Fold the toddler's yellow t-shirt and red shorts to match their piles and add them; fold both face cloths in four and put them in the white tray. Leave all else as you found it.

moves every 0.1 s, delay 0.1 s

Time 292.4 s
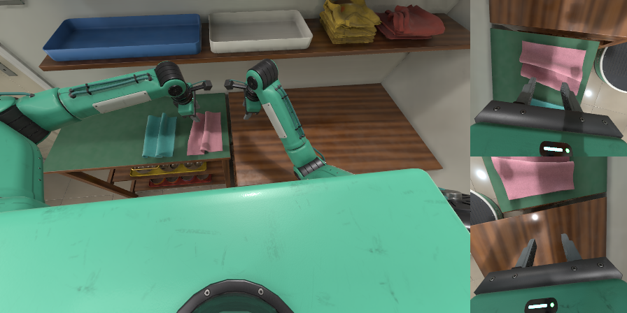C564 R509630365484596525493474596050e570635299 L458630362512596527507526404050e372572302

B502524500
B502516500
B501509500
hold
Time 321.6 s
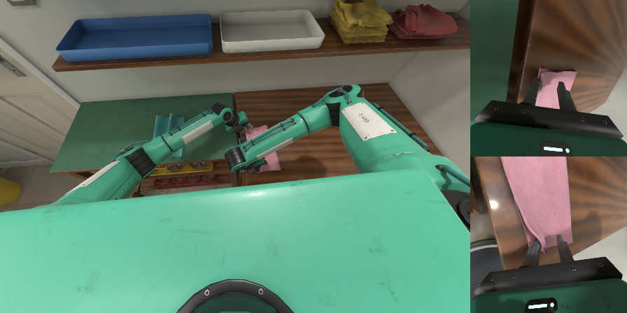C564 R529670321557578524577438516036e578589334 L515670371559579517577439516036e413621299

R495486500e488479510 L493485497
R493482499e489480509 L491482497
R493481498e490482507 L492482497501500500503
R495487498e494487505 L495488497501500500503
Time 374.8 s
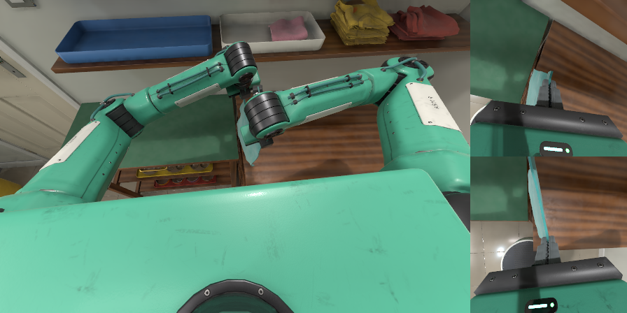C564 R518614320511593535595479525003e598569333 L505614371508589544595479525003e415590319

B499435501
B499439500
B499444500
B499451500
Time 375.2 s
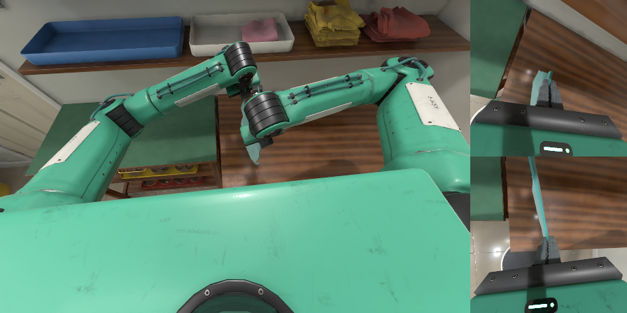C564 R518614320511593535595480525003e598569333 L505614371508589544595479525003e414590319

B500458500
L498499498 B500468500
B500476500
B499485500
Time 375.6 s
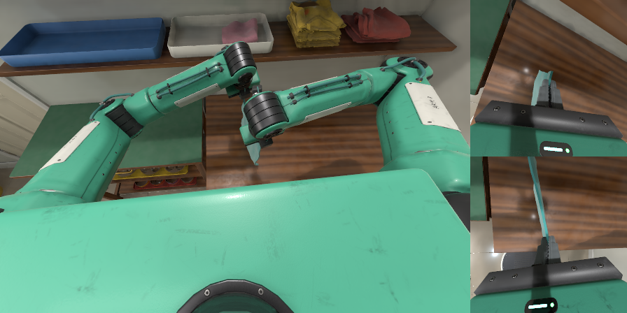C564 R518614320511593535595480525003e597569333 L504614370508589544595480525003e414590319

hold
hold
hold
hold
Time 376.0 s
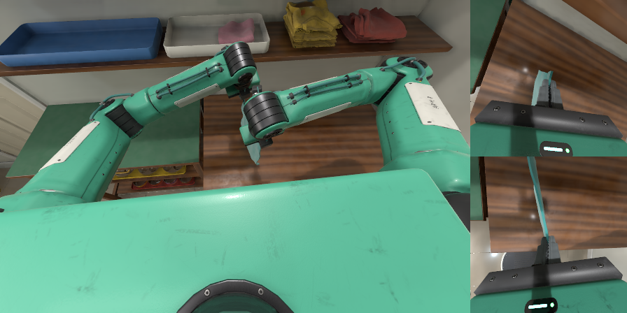C564 R518613320511593535594479525003e599569333 L505614371508589544594479525003e415590320

hold
hold
hold
hold
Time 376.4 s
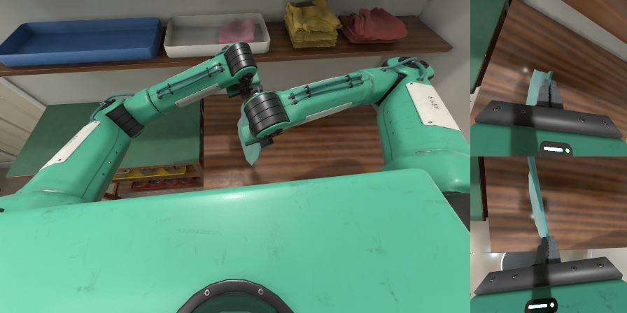C564 R519614320511593535595479525003e599569333 L505614370508589544595479525003e415590320

hold
hold
hold
R494501498499500501500e500498502 L494500498499500501500
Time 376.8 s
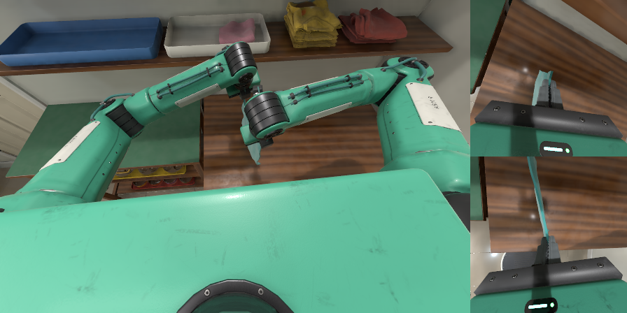C564 R519614320511593535595479525003e599569333 L505614370508589544594479525003e415590320

R489502497499500503500e497495503 L489502497498500503500
R485504496498500504500e495490504 L486504497497500504500
R485505496498500504500e494488504 L486505497497500504500
R485506496498500504500e495487505 L486506497497500504500
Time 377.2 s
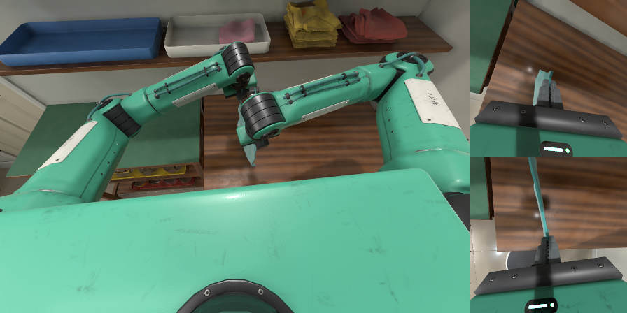C564 R513616319506594532596485525003e596566334 L500616370503591541596485526003e413589319

R485506496498500505500e495494503 L485508497497500504500
R484508496498500504500 L484509497497500504500
R483510497498500503500 L484511496497500503500
R482514497498500503500 L483513496497500503500
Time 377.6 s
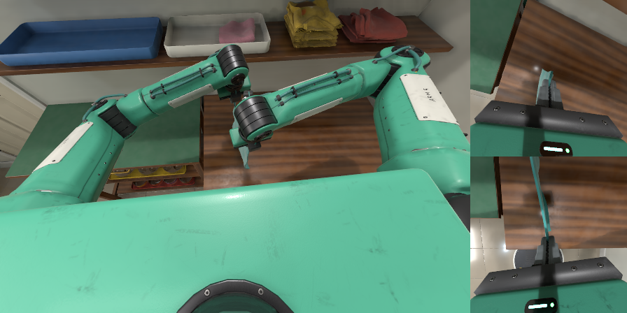C564 R507619318501595530596491525003e592566336 L494620369499593537596491526003e409590318

R482516497498499503500 L482515497497500503500
R482517497498499503500 L481516497497500502500
R481517496498500503500 L481517496497500502500
R480518496498500503500 L480518496497500503500
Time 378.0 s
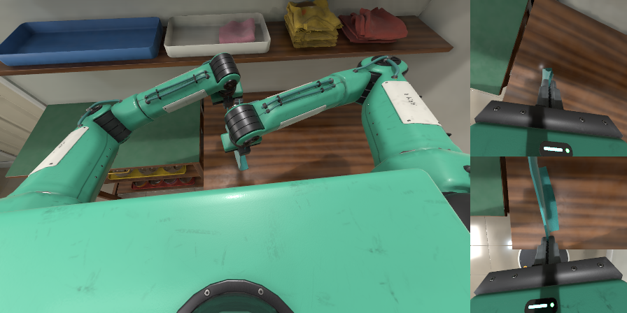C564 R499627317498596527597495526003e586572337 L486627368496594533597495526003e404593315

R479520496497500504500 L479519496496500503500
R478520497497500504500 L478519497495499503500
R477520496497499504500 L478519497495500503500e488502494
R478520496498499504500e489521496 L478519496495500504500e488501494
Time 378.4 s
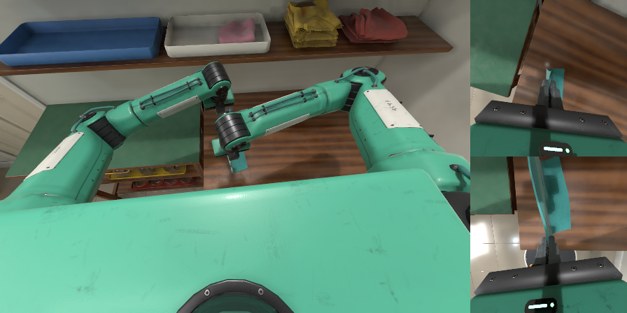C564 R489637316492597522596502526003e580580337 L476636367491596525597502526003e399595312

R479519496498500504500e490522495 L479519496495500503500
R480517496498500504500 L480517497495500503500
R482515496497500504500 L481515497496500503500
R483514497497500504500 L482514497496499504500
